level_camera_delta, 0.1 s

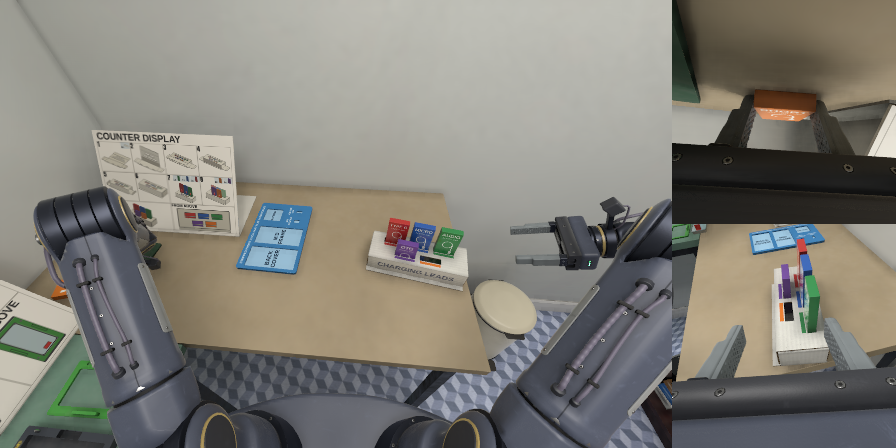R 410 484 386, -88 39 25, 28 0 96, 76. L -657 650 389, -77 61 -17, 22 0 -98, 52. Base. Head 2 47. Camera 1467, 0 73 68, 100 0 0

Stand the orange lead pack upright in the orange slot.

R500500500 L500491500500500500494 B500500500
